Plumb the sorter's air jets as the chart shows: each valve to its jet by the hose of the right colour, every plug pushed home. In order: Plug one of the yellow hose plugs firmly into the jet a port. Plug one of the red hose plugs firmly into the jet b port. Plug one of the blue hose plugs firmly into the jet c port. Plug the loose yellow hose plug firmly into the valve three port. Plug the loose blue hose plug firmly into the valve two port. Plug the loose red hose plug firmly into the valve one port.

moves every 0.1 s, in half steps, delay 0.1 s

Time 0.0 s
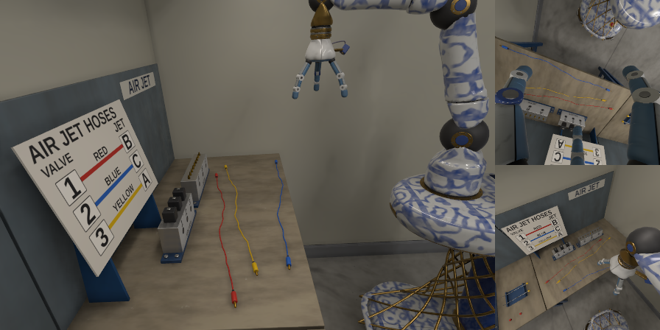C524 R555540470501600499485499401142t500418647i571541647m429541647e633490451

hold
B502499501
B508496503
B516492505
B523489508
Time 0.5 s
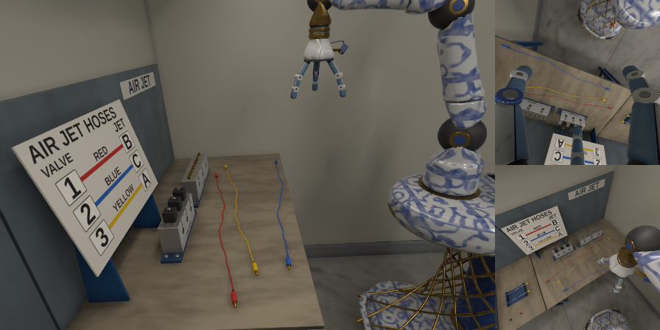C524 R553540470500600499486499401142t500418647i571541647m429541647e632490451

B529486511
B535483512
B539480513
B542479515
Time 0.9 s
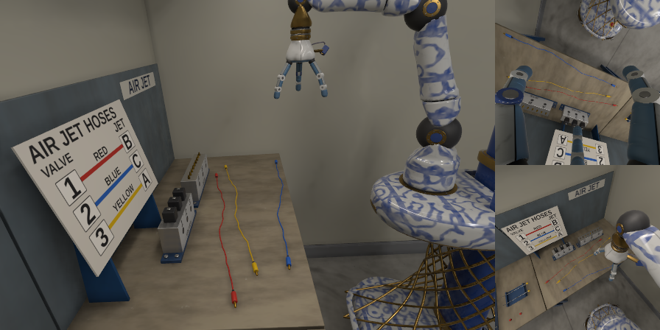C524 R537540476500600499490499401142t500418647i571541647m429541647e616490460

B544479516
B543479515
B541480514
B537482513
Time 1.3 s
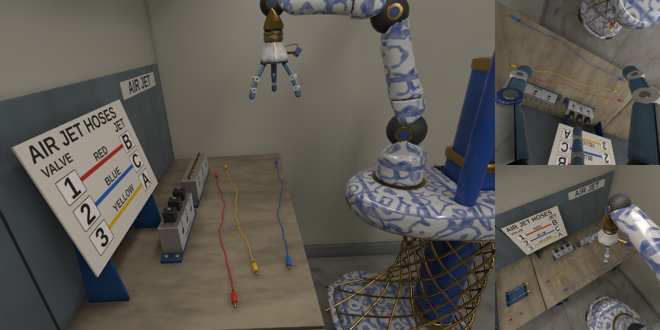C524 R520540481501600499494499400142t500418647i571541647m429541647e602490468

B532484511
B526487509
B520490507
B512494504
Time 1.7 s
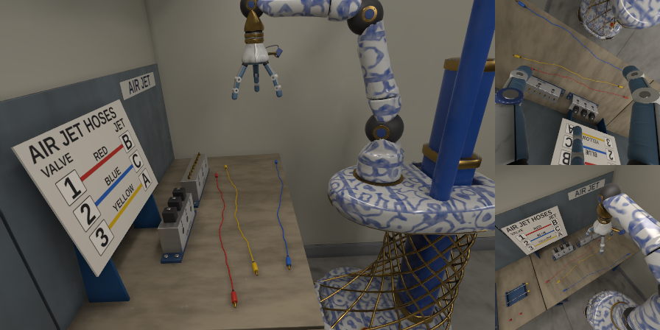C524 R507540485501600499497499400142t500418647i571541647m429541647e587490474

hold
hold
hold
hold
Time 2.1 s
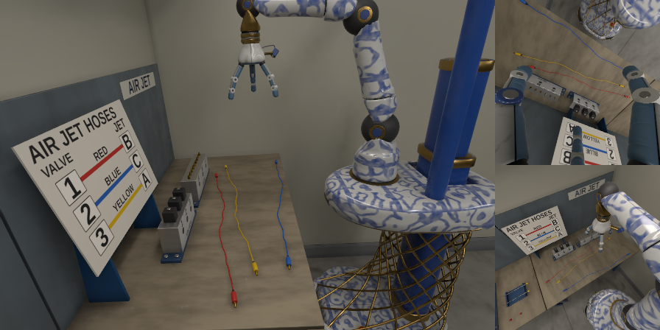C524 R505540485501600499497499400142t500418647i571541647m429541647e584490476

R496510508498500504500t500504500i497498500m503498500
R492524519496500508500t500509500i492495500m508495500
R484544535494498515500t500512500i490494500m510494500
R476562551491498522500t500510500i491495500m509495500
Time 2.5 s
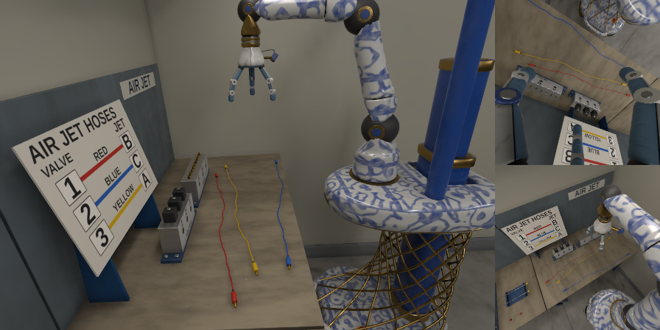C524 R502546489494600496498496400129t500427647i563536647m437536647e586489476

R473574558489500526500t500507500i491495500m509495500
R470580563491500524500t500505500i491495500m509495500
R468580564494502522500t500505500i491495500m509495500
R465580564497502522500t500506500i491495500m509495500
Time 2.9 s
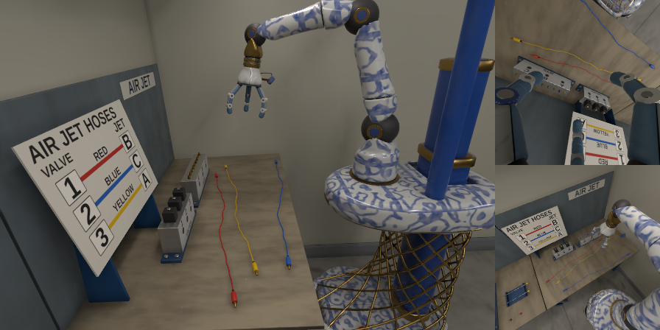C524 R496561500480597490499490401110t500435647i553531647m447531647e586490479

R467582562502504519500t500507500i491495500m509495500
R467582562507504512500t500508500i491495500m509495500
R464582562513504508500t500508500i490494500m510494500
R463582563518504504500t500508500i490494500m510494500
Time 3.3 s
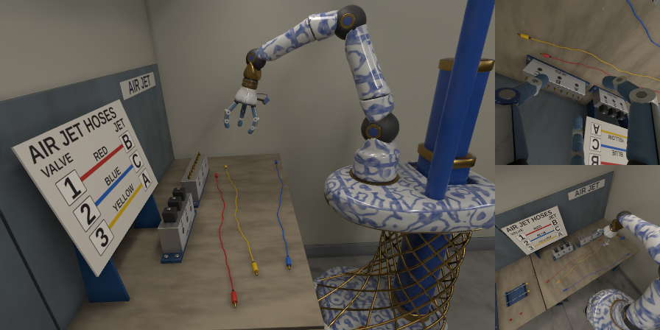C524 R488581516469595494498493400084t500445647i541524647m459524647e578494489

R462580559523504500500t500508500i490494500m510494500
R463578558529506496500t500508500i489494500m511494500
R463576553535504494500t500511500i489494500m511494500
R463570550538504491500t500512499i488493499m511493499
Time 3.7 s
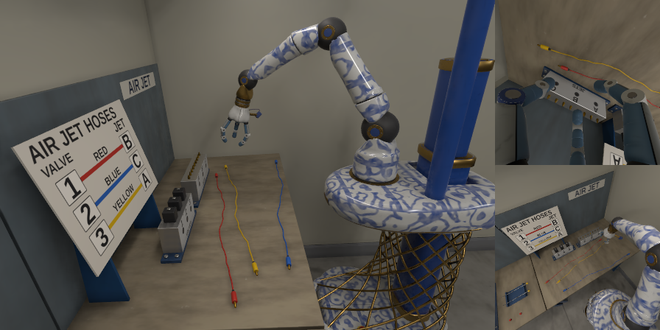C524 R481596528471595510495509401061t500454647i530518647m470518647e568500493

R466564545539504488500t500513499i489493499m511493499
R470562540538502487500t500513500i495497500m505497500
R472558536538500487500t500512500i496498500m504498500
R471554534539500488500t500511500m503499500
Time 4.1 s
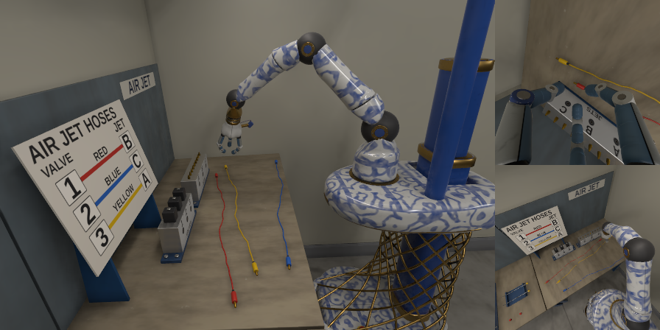C524 R475611539481592535496535407034t500471647i520511647m480511647e552509490

R471554532539502488500t500507497i488493495m512493495
R473554530538500487500t500501500i499499500m501499500
R474550529536498488500t500503500i497498499m503498499
R476546525534498489500t500512496i489494494m511494494
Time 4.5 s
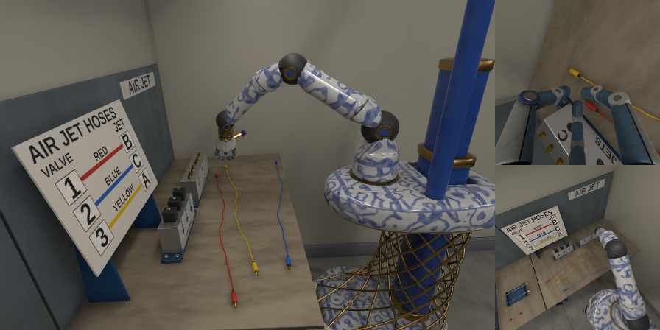C524 R470623547490581558502558419020t500478646i514508645m486508645e537523482

R483538518527500492500t500501500i503502501m497502501
R490526510516500495500t500497502
R495512504
hold
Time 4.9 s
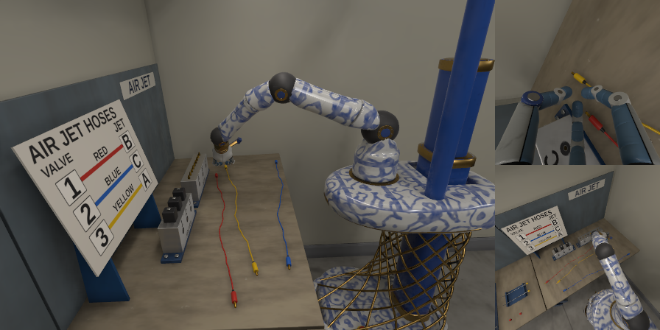C524 R467630551494571570506570429022t500480647i516509646m484509646e528537476

hold
hold
hold
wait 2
R500502510500498500500
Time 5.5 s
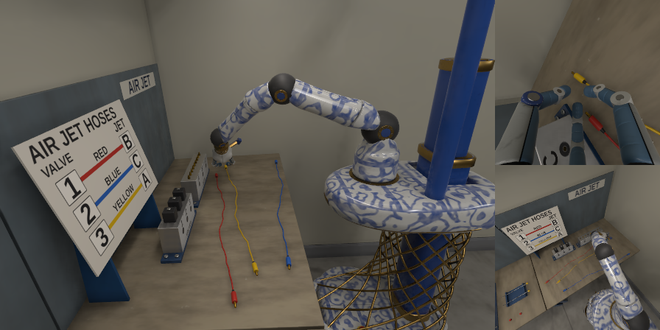C524 R467630551494571570506570429024t500479647i517510646m483510646e528537476

R502506523500496500500
R503518538500490500500
R503530548500486500500
R502540539500488500500
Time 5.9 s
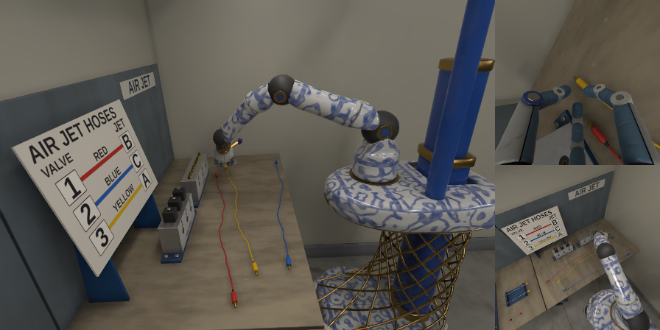C524 R467634558490571569511570430024t500480647i517510646m483510646e528539480

R502544523
R500536510501498502500
R500526503
R500522500
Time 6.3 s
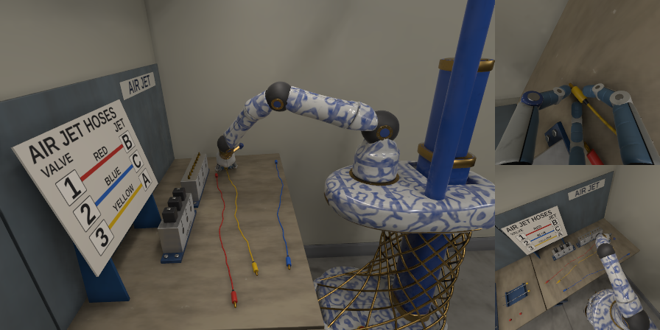C524 R467641561487571570512571430021t500480647i517506645m484506645e526544481

R500522503i501505502m499505502
Ri502506503m498506503
R499518506i501510504m497508504
Ri501512504m496509504
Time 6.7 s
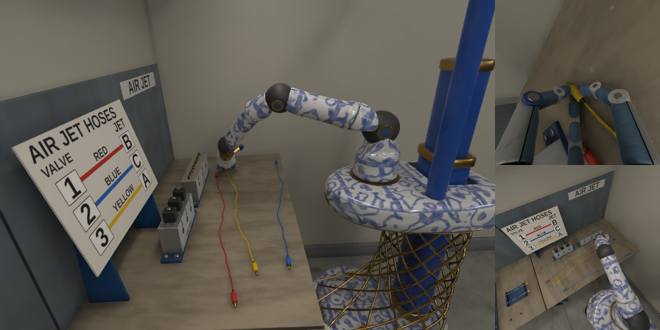C524 R467641561487571570512571430020t500480647i517502644m484502644e526545481

Ri502514505m495510505
Ri503515505m494512506
Ri503517505m494513506
Ri504518505m494514505
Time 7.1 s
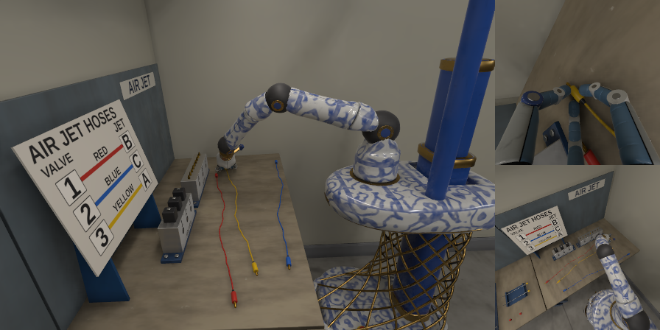C524 R467641561487570570512571431019t500480647i516502645m484502645e526545481

Ri506516505m493515505
R499524506i506517505m493516505
R498526504t500505500i498508503m503508503
Rt500506500i496505502m504504502
R499526506t500506500i495505502m505504502
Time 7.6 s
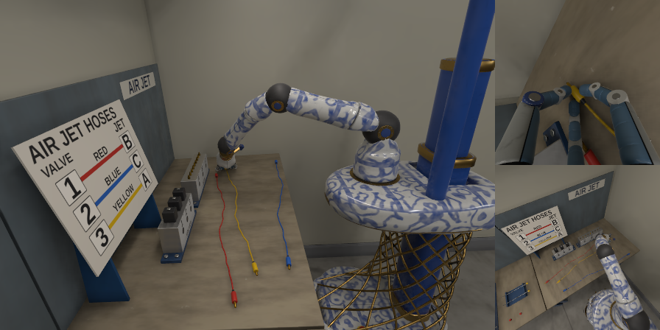C524 R467642561487570570512571431015t500482647i515500645m486500645e526546481

Rt500501500i499508502m505505502
R502522506499500498500t500504499i497507501m502506501
Rt500508497i493505499m506504498
Rt500509496i492504498m507504497
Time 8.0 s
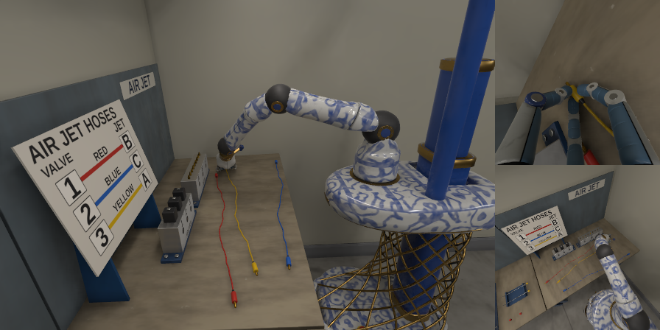C524 R467642561487570570512571431014t500482648i514499645m488499645e526546480

hold
hold
R501520504
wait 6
R501516504
R501508504
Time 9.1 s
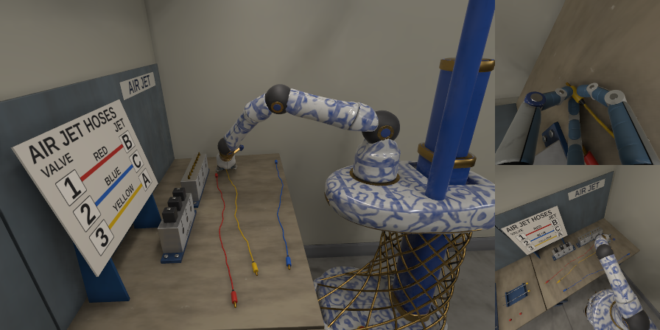C524 R467642561487570570512572431012t500483647i514500644m488500644e525546480

R501494502497498500500
R498476494497494500500
R495464484500486500500i491499497m509499497
R492464469503474500500i489496495m511497495
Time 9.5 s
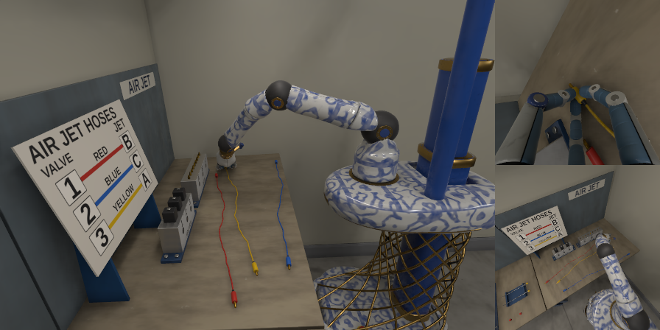C524 R466637560483570569516571432009t500489645i513504646m488504645e527541479

R489474458502468499500i488495494m512496494
R488480451500466500500t500502499i487495493m513495493
R490484450501464502500i486495493m514495493
R495488446501464502500m514496493
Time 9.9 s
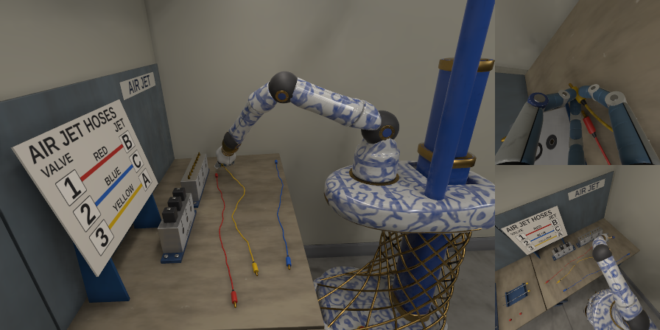C524 R463632550465569563533572439008t500489645i513503645m489502645e529535467

R496490445502464499500
R496492445502466499500i487496493m513497493
R498492444501466502500
R499490443502464503500
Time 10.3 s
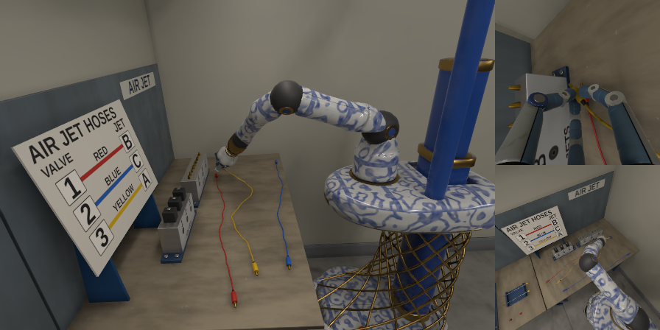C524 R462631539452569554546572449008t500489645i513503645m489502645e528539451

R501490442502464503500t500502500m514498493
R503490440501464502500i486496493
R504492439501464502500
R506492438500466503500i486497493
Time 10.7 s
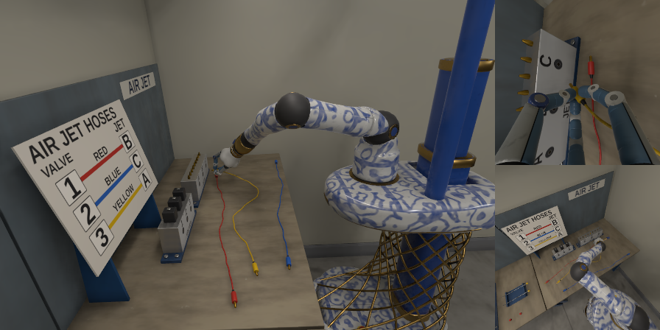C524 R462628525438568539557574464008t500489645i513503645m489502645e531546437

R506492435500464503500t500501499
R506492435501464502500
R506494438500464500500
R505492436498464501500m514498493
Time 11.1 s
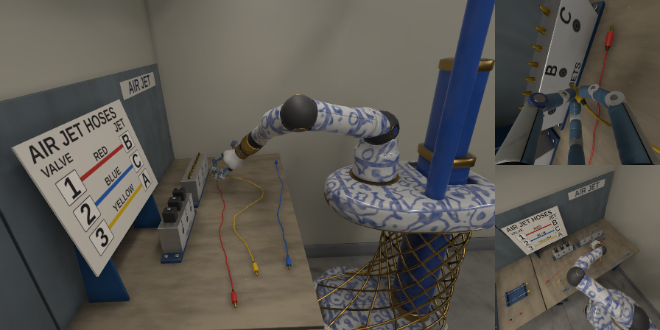C524 R463626510428566522564575481008t500489645i513503645m489502645e534546430

R501494439498466501500
R496500448498472501500m514499493
R489506466498480501500
R485510484500490500500
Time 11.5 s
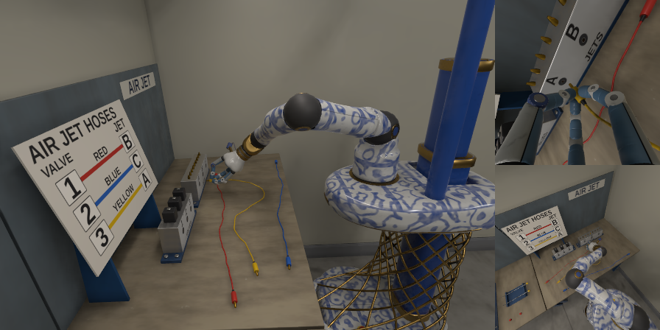C524 R462625498424565505565576496008t500489645i513503645m489502645e535545428

R486510495
R493506500
hold
hold
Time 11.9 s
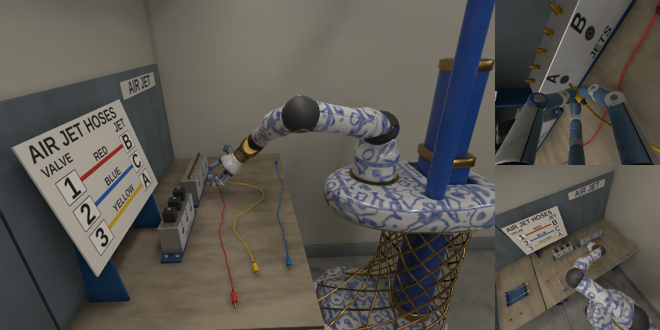C524 R460627496424565503565576498008t500489645i513503645m489503645e534546428

Ri485497492
Rm515499492
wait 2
R494498499500500503500t500502500i482496490m517497491
R489498498t500503499i481495489m518496490
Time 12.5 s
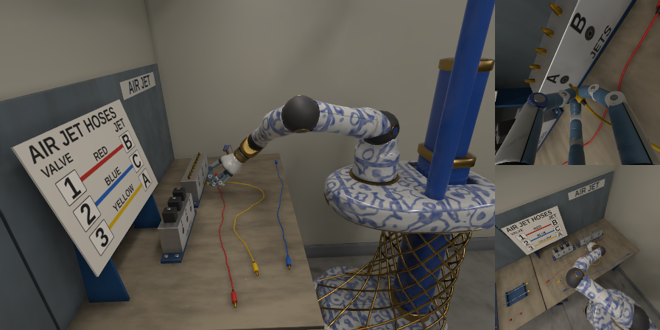C524 R460627496424565503565576498008t500489645i513503645m489503645e534546428

R487498500
R489498498i482496490m518497491
R489498498m518497490
R490500500
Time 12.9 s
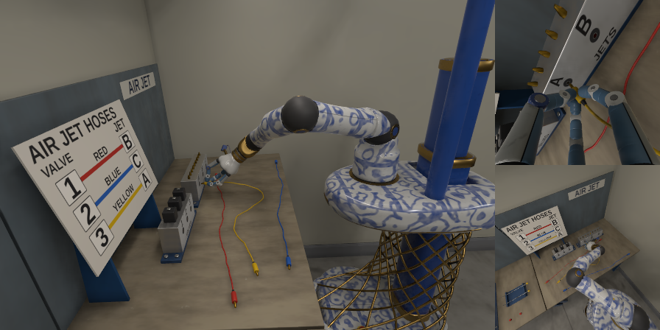C524 R457626496424565502565576498007t500489645i513503645m489503645e534547429

R493500500
R496500501
R496500501
hold
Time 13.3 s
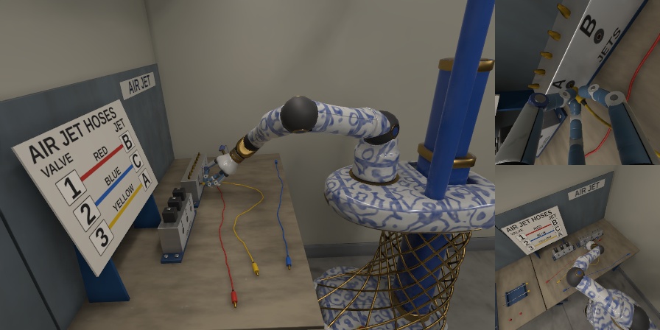C524 R456626496424565502565576498007t500489645i513503645m489503645e534547429

R500498500
hold
hold
Ri482497490
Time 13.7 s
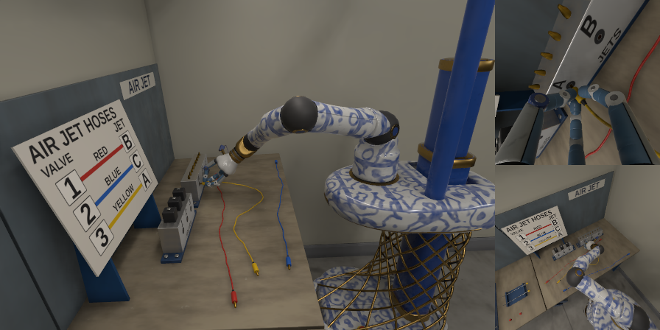C524 R455626496424565502565576498007t500489645i513503645m489503645e534547429

R498500501t500503498i477494486m522495486
R496500501
R493500500i478495487m521495488
R490498500t500503499m521496488
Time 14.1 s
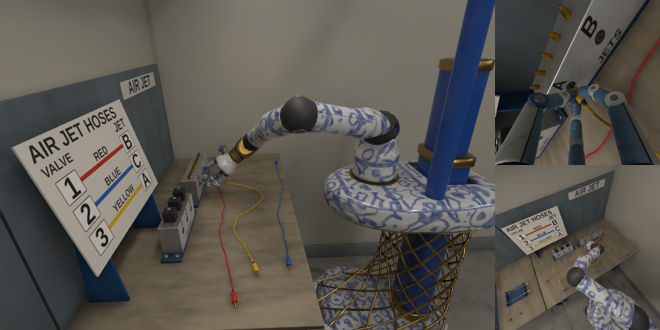C524 R455626496424565502565576498007t500490644i513503645m490503644e533547430

R489498498
R486500498
R486500498
Rm521494487
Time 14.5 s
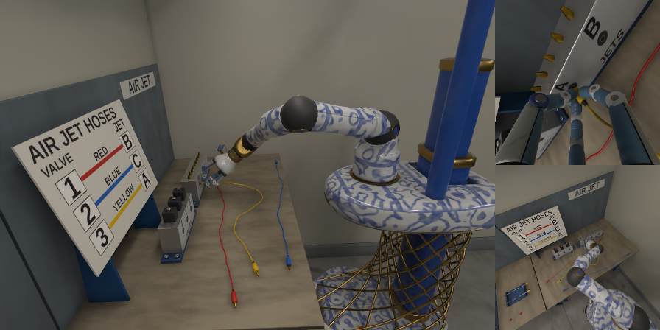C524 R454626496424565503565576498006t500491644i513504645m490504645e533547430

hold
hold
R497502500499498506500t500501500i486496493m513496493
R502502499498498511500t500501500i497499499m502499499
R503504498500500520500t500499500i501500500m500501500
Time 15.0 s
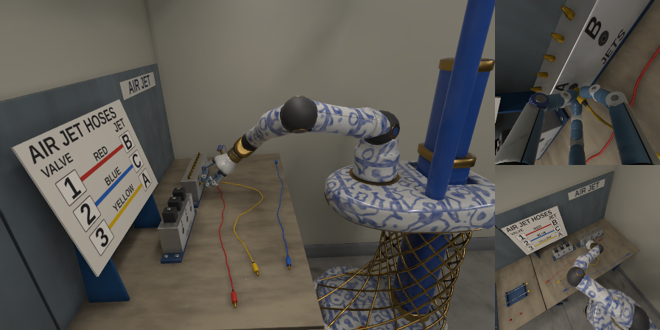C524 R454626496422563502563578498007t500491645i513504645m489504645e533548430

R506504498500500530500t500498500i501501500m499501500
R507506500499498536500t500497500i501501500m499501500
R506510501500498537500t500497500i501501500m498501500
R506514501500498537500t500492501i504504500m495504500
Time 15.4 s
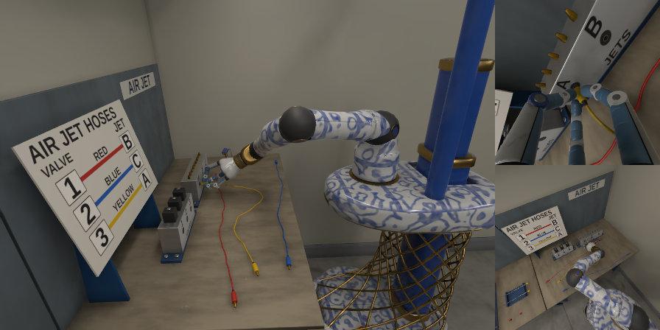C524 R454626496412547502547588498011t500489645i515505646m487505645e532555428

R504516502501500534500t500492501i505505500m494505500
R502512503501500522500t500493501i504505500m496504501
Rt500496501i501502501m497502501
Rm499501501
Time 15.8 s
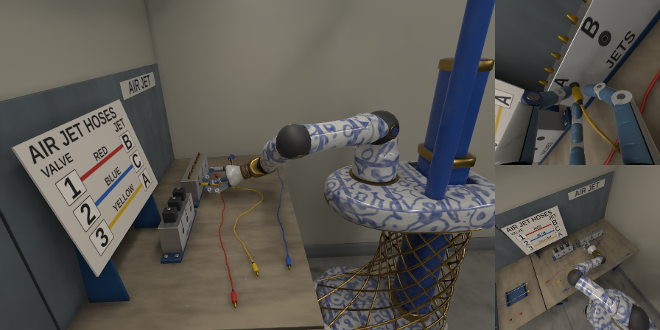C524 R455629496404527502527596500026t500480646i520510646m482510646e530566429

Ri499500501
Rt500502500i498500500m501500500
Rt500504500i495498500m504498500
R502502499
Rt500504500i495498500m504498500
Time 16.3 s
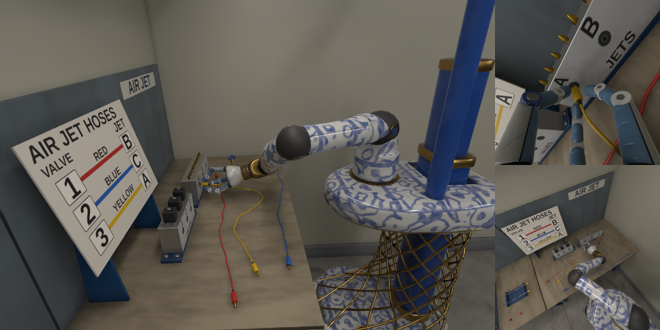C524 R455629496403526502526597500022t500482646i517510647m483509646e530566429

Rt500504501i495497500m504498501
Rt500504501i495497500
R498498501t500505500i495497500m504498500
Rt500500499i499500499m506497499
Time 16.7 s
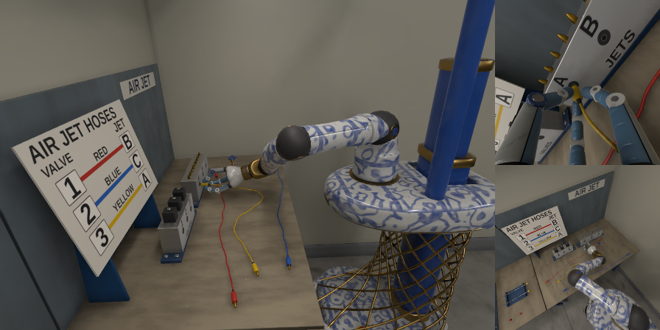C524 R455629496403526502526597500013t500486647i512507647m487507647e530566429

R497498500t500501499i498498499m502499499
R493496500t500513494i483490490m515491491
R490496500t500523488i473484480m524485481
R484498499t500526484i468481474m529483476
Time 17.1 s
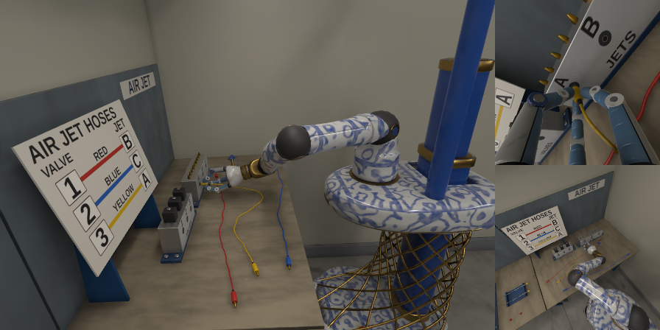C524 R454628496404526502526597500009t500488646i511507647m490506646e530566429

R479500498t500527482i467479470m532481472
R476500498t500528480i465477466m534480468
R473500498t500527481i465476466m534480469
Rt500528481i465477467
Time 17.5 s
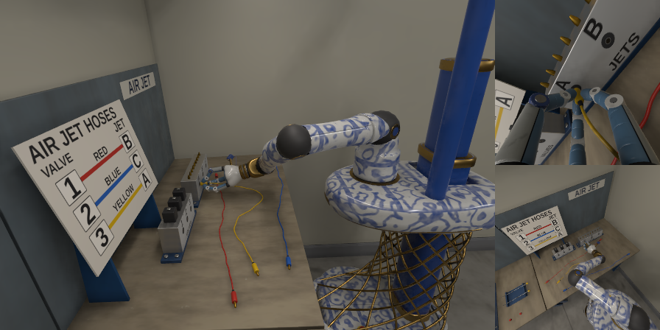C524 R453628496404526502526597500007t500490645i510508646m490506646e530566430

hold
hold
R489500498t500514492i480486487m519488487
R494500499t500499500i499500500m501500500
R497500500i501500500m499500500
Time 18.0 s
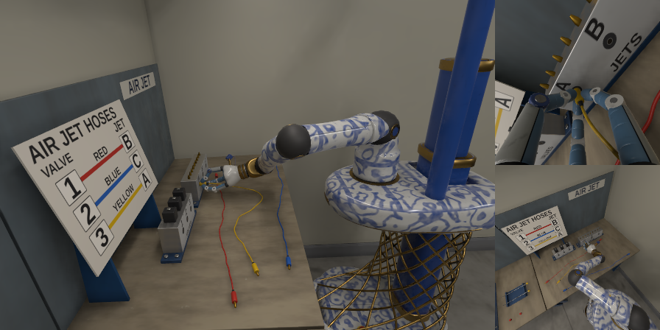C524 R452628496404526502526596500008t500490645i510509647m490507646e530566430

R502502499t500499500i501500500m499500500
R504502499t500498499i501500499m499500499
R504502499i501500499m499501499
Rt500492500i506502499m494503500
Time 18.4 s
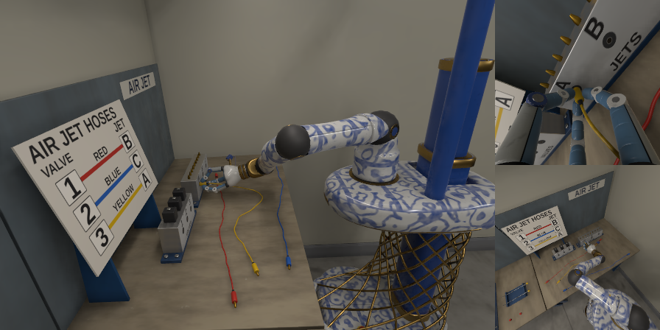C524 R453628496403526502526597500013t500487645i512510647m488508646e530566430

R504500502t500490502i507502500
R506500501t500493502i506501500m495502501
R506498501i503500500
R507496500m498501500
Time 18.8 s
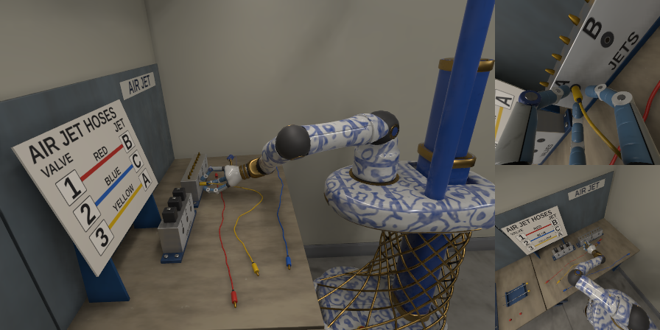C524 R454628496404526502526597500027t500478646i519512646m482511646e530566429

R510496500
R507498500m499500500
hold
hold
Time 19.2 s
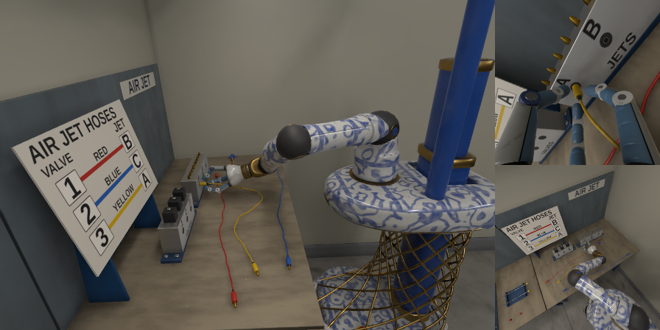C524 R455628496403526502526597500028t500478647i519512646m481511646e530565429

R508490501
R517480502
R525472506499506498500
R525470514498514494500
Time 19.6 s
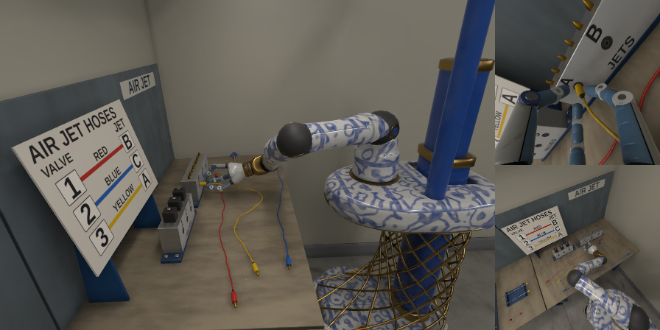C524 R458625497404526502526596499029t500478647i519512646m481511646e530564428

R515478526499522488500
R502492536499528486500
R494502539498532484500
R493508538498534484500t500502500i499499500m502499500
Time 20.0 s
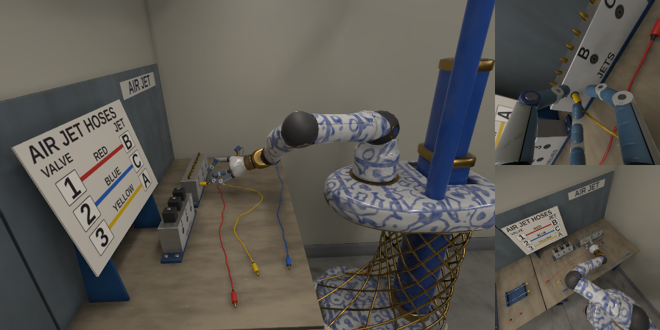C524 R460622503408535519534594493029t500478647i519512646m481511646e533556425

R493510538496534485500t500503499i497498499m503498499
R490512537494534485500t500509496i489493495m511494495
R492512539494536485500t500501500i500499500m501500500
R493512538494536485500t500504499i495497498m506497498
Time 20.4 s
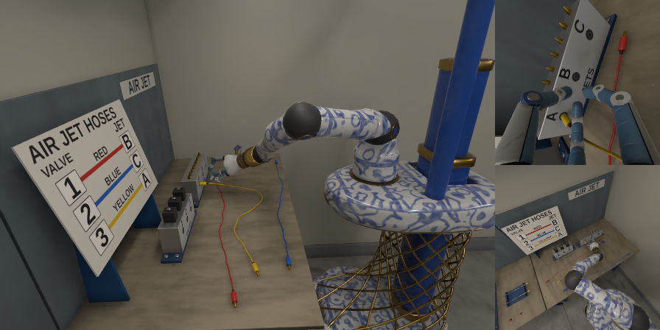C524 R459625512420546538541589479015t500484644i513508644m487507644e535550426

R496512535494534485500t500496502i504503503m495503503
R499512536491534484500i503502502m496502502
R501512534489534486500
R502512533489534488500
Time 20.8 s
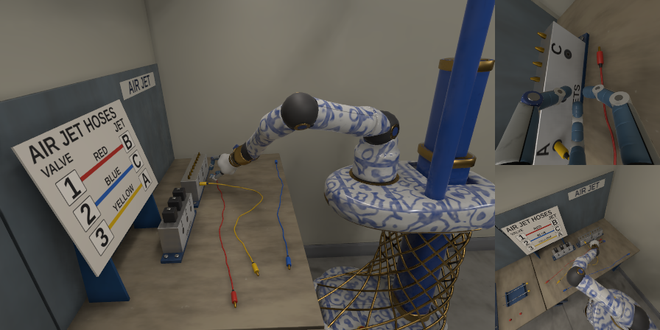C524 R459628520437556554542583463022t500481646i516509646m484509646e534545430

R505510534489534488500
R510510533489532488500
R512510529488530491500
R511510524488528491500
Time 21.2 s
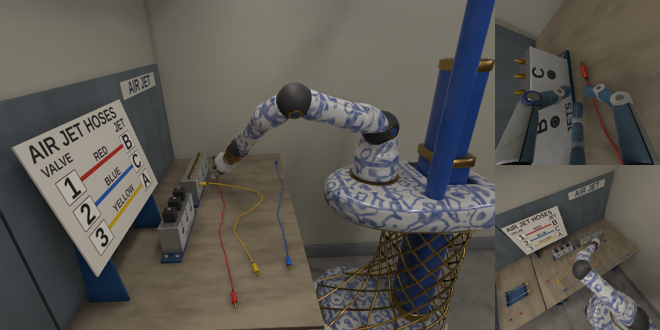C524 R462631528459567562536575444024t500480646i517510646m483510646e531539442

R509510518491520494500
R507510512495512496500
R504508505
hold
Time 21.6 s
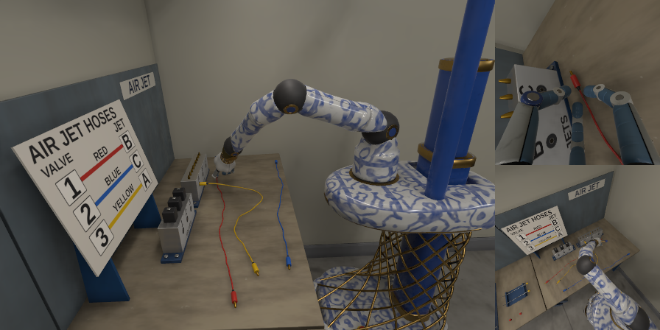C524 R464633531467570563532571437024t500480646i517510646m483510646e530538447

hold
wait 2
R494500509500502500500
R487500520500506500500
R478506531500508500500
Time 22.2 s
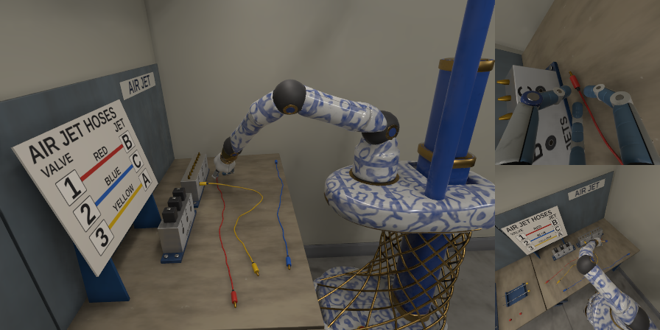C524 R463634532468571563532571437024t500480646i517510646m483510646e530539448

R474512539500510500500
R481518532500510500500
R489522518
R495520506
